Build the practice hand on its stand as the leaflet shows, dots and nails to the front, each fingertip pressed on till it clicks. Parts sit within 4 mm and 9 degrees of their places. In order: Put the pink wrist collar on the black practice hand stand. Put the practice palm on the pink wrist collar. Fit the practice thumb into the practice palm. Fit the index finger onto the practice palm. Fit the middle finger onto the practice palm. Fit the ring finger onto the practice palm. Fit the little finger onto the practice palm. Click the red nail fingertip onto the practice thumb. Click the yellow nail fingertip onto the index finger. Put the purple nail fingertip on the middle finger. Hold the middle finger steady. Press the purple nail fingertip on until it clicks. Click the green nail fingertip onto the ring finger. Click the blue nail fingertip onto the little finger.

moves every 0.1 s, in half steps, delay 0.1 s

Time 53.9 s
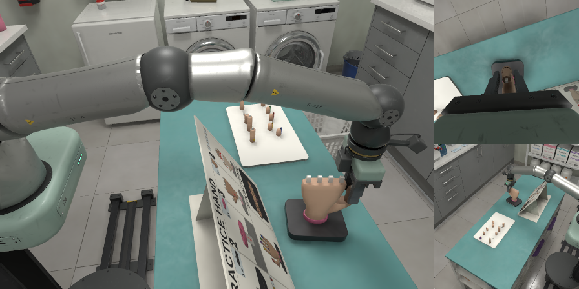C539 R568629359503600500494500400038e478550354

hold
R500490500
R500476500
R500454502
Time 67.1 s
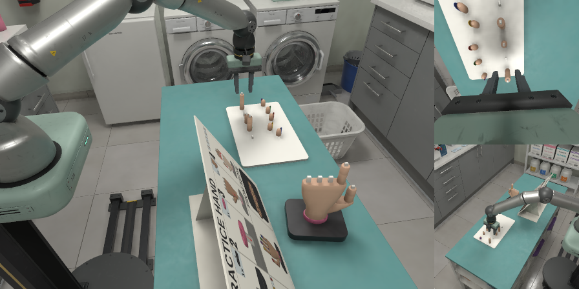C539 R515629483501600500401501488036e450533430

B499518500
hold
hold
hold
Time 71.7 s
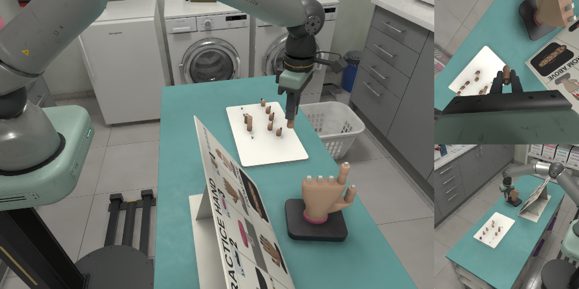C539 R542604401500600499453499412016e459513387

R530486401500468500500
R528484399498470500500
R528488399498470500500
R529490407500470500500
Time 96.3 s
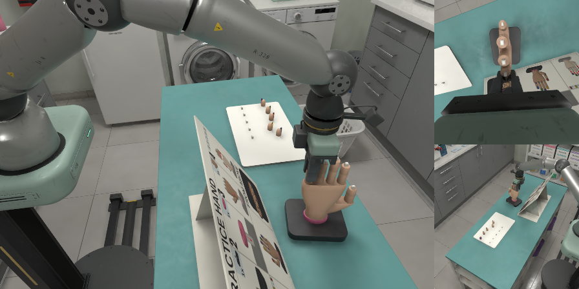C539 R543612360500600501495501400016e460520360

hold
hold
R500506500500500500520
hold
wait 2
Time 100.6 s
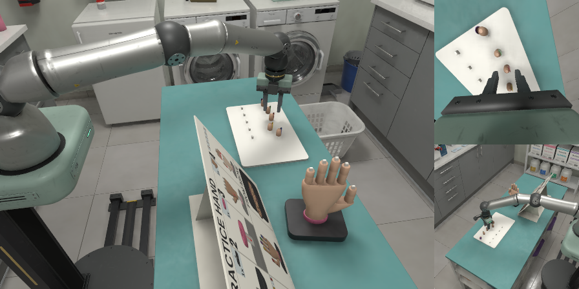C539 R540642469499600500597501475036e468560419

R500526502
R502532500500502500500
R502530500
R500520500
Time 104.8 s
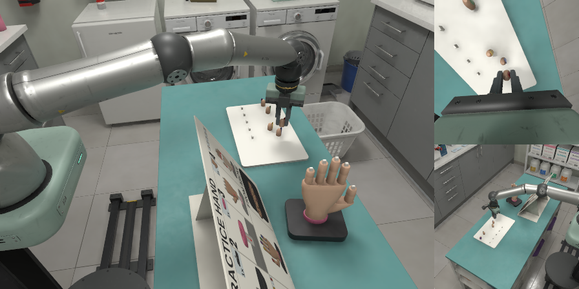C539 R544637441499600500596501474016e472558392

R509470463500482500500
R516458446500474500500
R520450432500468500500
R521446426500466500500
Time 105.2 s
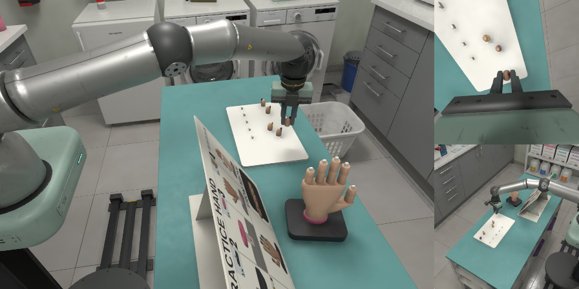C539 R547630432500600500599500490016e473551385

R521444424500466500500
R521444424500464502500
R521446424500464502500
R521446426500466500500
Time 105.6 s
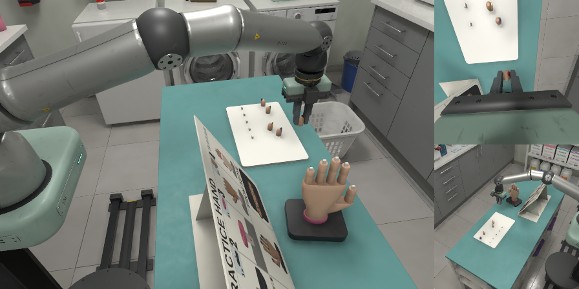C539 R552617415499600500598501517016e474542373

R521444426500466500500
R521446426500466500500
R523448426500464500500
R521450424500464500500
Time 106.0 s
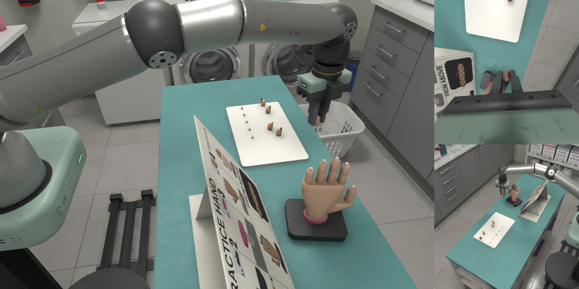C539 R557605398499600500590501543016e474536364

R521456424500466500500
R523462424500466500500
R521470424498464500500
R521478426498464500500
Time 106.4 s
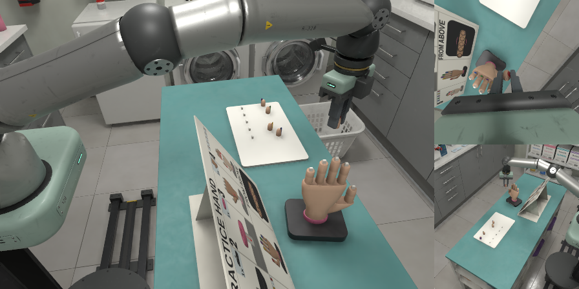C539 R562596381499600500575500566016e474536357

R521490426500466500500
R520506432500468500500
R518528442500472500500
R515548454500478500500
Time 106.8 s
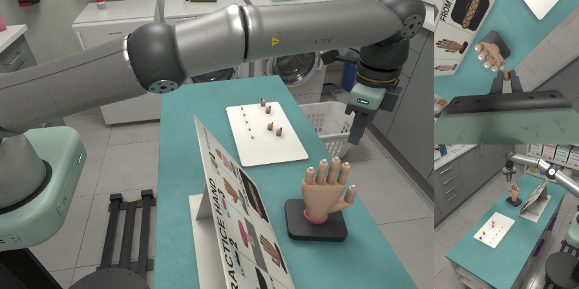C539 R566595365499600500556500583016e476542354

R509568465500484500500
R505578477500490500500
R504568488500494500500
R502548498
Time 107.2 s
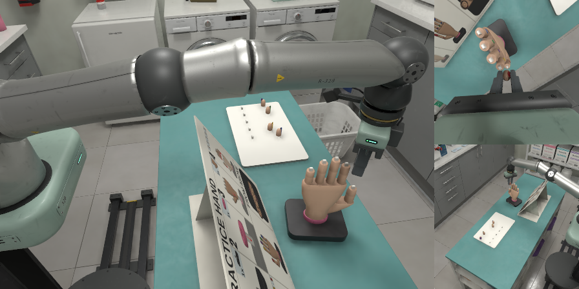C539 R568610358499600500546501589016e478549350

R498526500
R500512500
R500504500
R500502502
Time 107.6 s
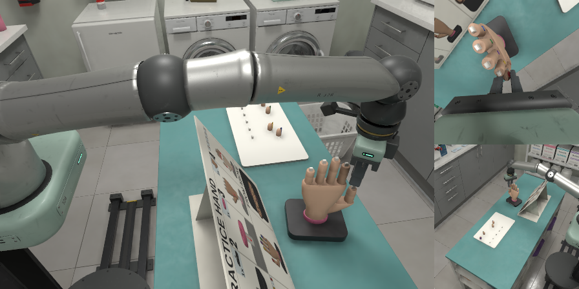C539 R568615358499600500546501589016e478551348

hold
hold
R500500500
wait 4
R500500502
hold
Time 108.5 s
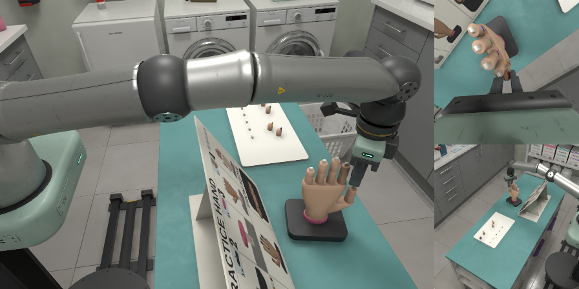C539 R568615358499600500546501589016e478551348

hold
hold
R502506502498500498500
R502510502499500496500
R502510500
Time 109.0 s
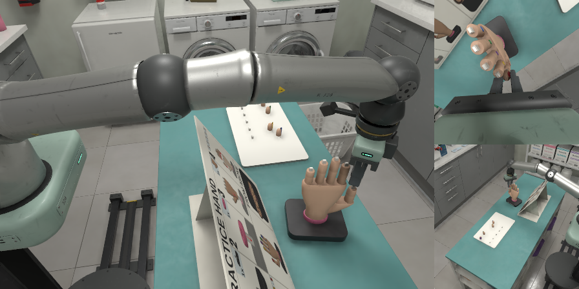C539 R568616359500600499546501589016e478551348

R502510500
R500510502
R500506500
R500504498
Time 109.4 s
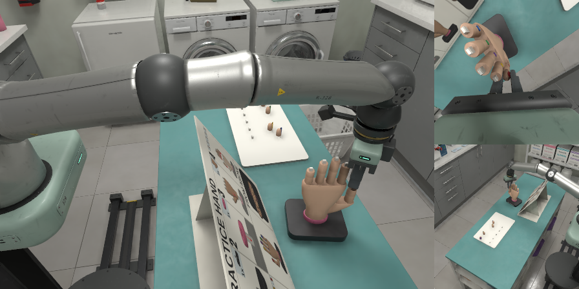C539 R568618359501600499546500589016e478550347

R500508500
R500510500
R500512500e501512494
R500516502
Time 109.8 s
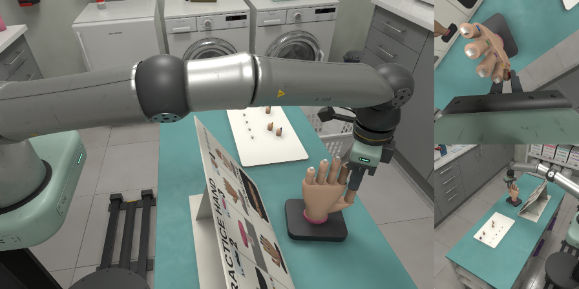C539 R568619359501600499546500589016e478551347

R498520500
R498520502
R498518502
hold
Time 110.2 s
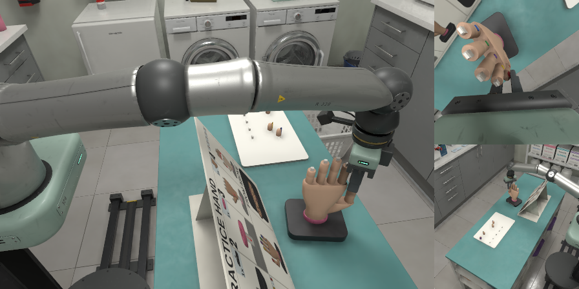C539 R568621359502600499546500589016e478552346

hold
R497510504
R497502504500498502520
hold
R500502502
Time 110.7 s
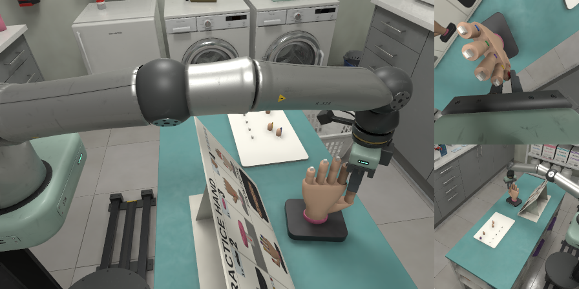C539 R568621359501600499545500589030e478552346

hold
R500496500
R500486500
R500470500
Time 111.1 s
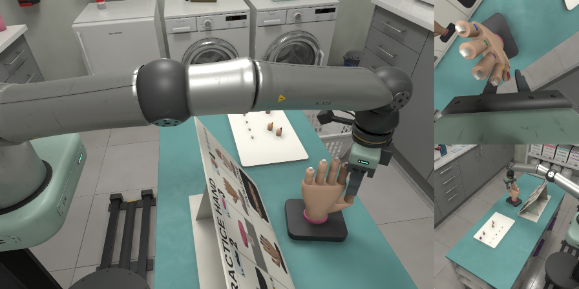C539 R568620359501600499545500589036e478552347

R500444502500502500500
R499420504500508500500
R494412513500520500500
R490418527500534500500
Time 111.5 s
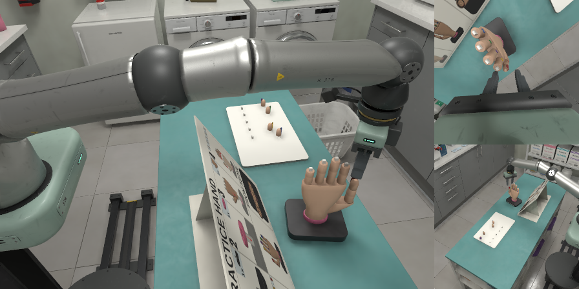C539 R568606360501600499550500587036e477548348

R486438540500550500500
R483462548500562500500
R480484556502572500500
R479500562502578500500
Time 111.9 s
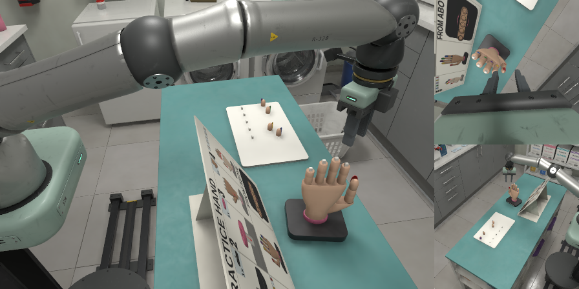C539 R565594369501600499581500559036e475539352

R481514564502582500500
R481524564502582500500
R481528564500582500500e497490520
R479532564500582500500e497492522
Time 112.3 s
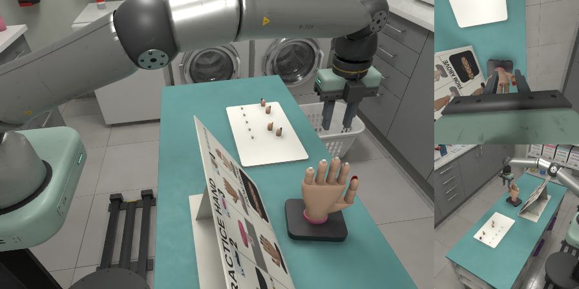C539 R560598383501600500600499501036e473533357

R479534564502582500500
R479532564502582500500
R479532566502582500500
R479532564500584500500
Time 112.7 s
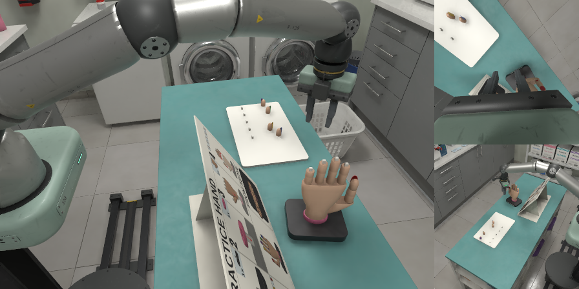C539 R555605398501600500581499441036e473532363

R479534564500584500500
R479534564502582500500
R479534562502582498500
R479534562500582500500
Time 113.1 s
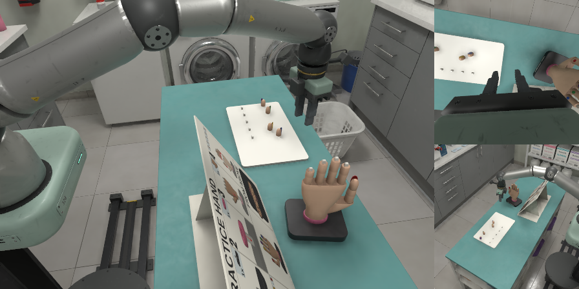C539 R550613412501600500529500404036e471533373

R481534564500582500500
R481536564500582500500
R481536562502582500500
R481536562502582498500
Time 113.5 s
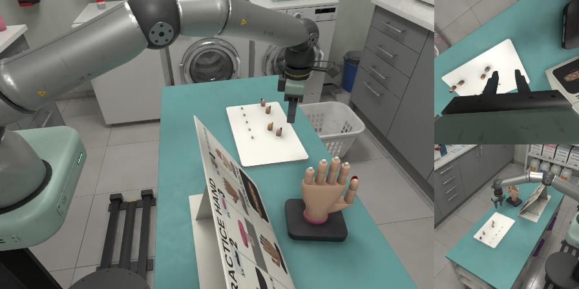C539 R546621427501600500467500406036e470536384

R479538562500582500500
R479538564500582500500e492536543
R481540564500582500500
R481540562502582498500
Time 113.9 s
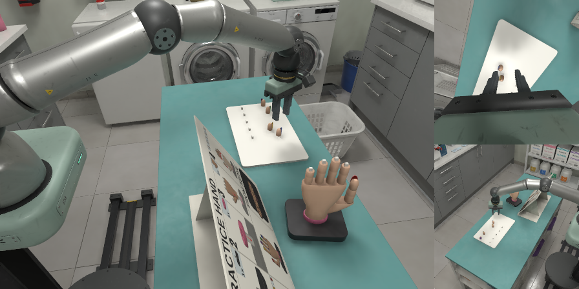C539 R541629441501600500417500444036e468543394

R481540560502576498500
R485540550500566500500
R489538535500546500500
R493532521500526500500
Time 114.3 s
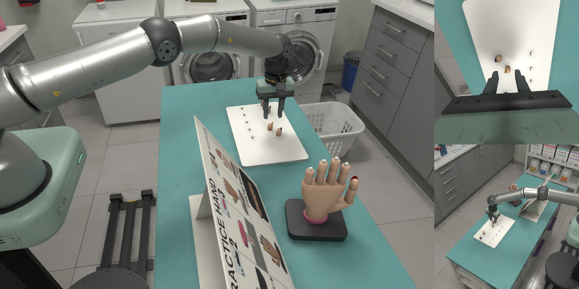C539 R538638453501600500400501495036e465554404

R497518510500512500500
R500512502
R500504500
hold
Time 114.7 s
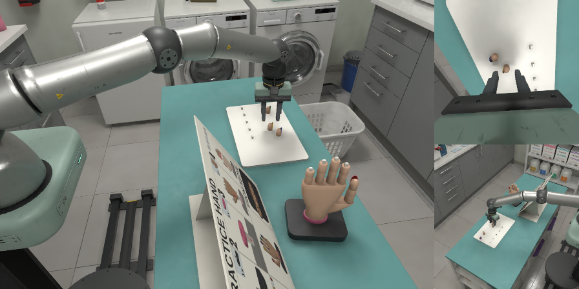C539 R537642455501600500400501503036e465559406

hold
R500506500
R500516498500498500500
R500526498
R502532498
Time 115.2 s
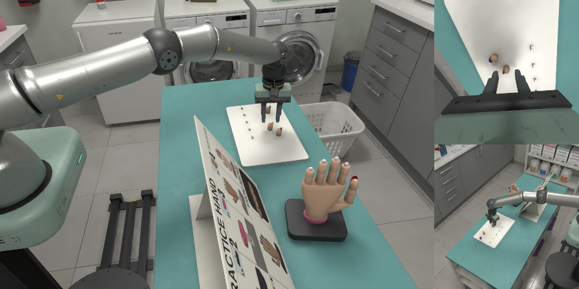C539 R537644455501600500400501503036e465560406

R502528500
R500520500
R500512500
R500506500500500500464
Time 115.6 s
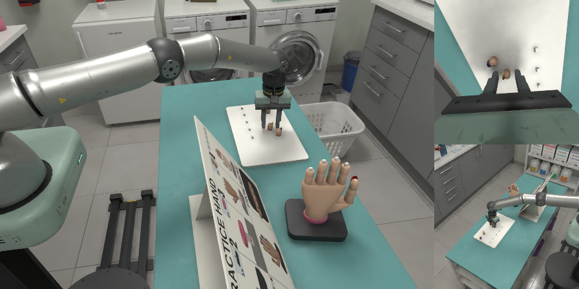C539 R537649455501600500400501502036e465565406

hold
hold
hold
hold
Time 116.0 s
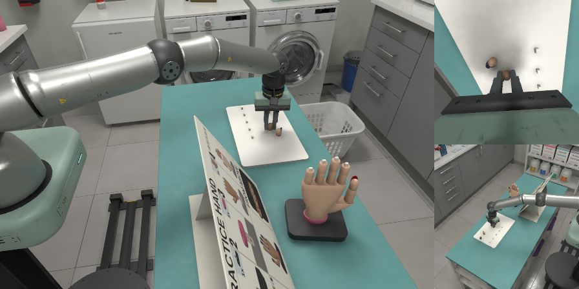C539 R537650455501600500400501502016e465566406

R500490502
R500480500
R501462496500498500500
R504446488500494500500
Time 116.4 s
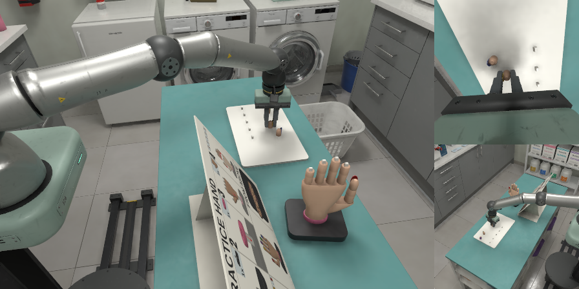C539 R537647455501600500400501502016e465564406

R508430475500488500500
R510422457500482502500
R514422443500474502500
R515426434500468500500
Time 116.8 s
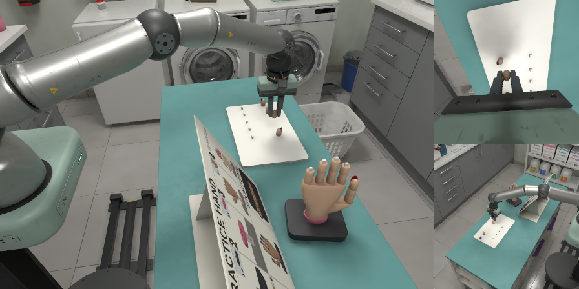C539 R539631448501600500400501491016e465549402

R517434426500466500500
R518440418500464500500
R520448414500460502500
R521450412500458502500e509464439
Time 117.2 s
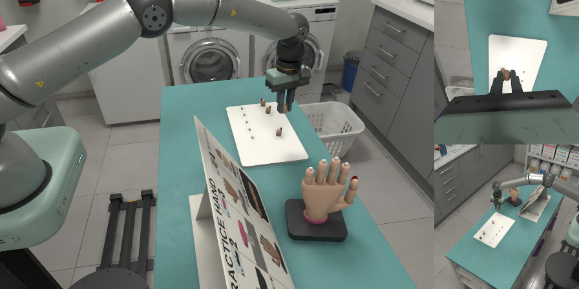C539 R543617430501600500407501464016e466534391

R523456410500460500500e507468436
R523458408500460500500e504472440
R521462410498458502500e504478444
R521464408498456500500e504484446
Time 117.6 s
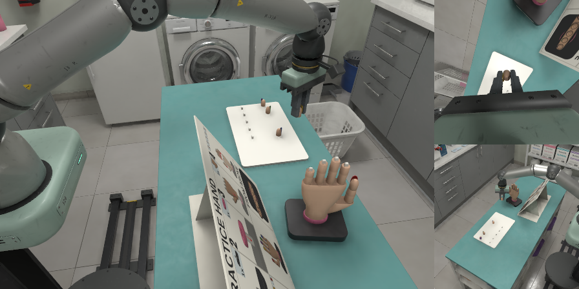C539 R548607410501600500423501436016e467526377

R523466406500456500500e502486446
R521466406500456502500e504492446
R523468406500456500500
R524472404500456500500
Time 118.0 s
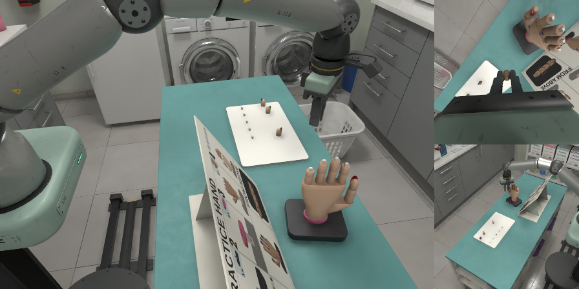C539 R553599389500600500449500414016e468523365

R524472402500456500500
R522478404500456500500
R518490416500462500500
R516502432498468500500
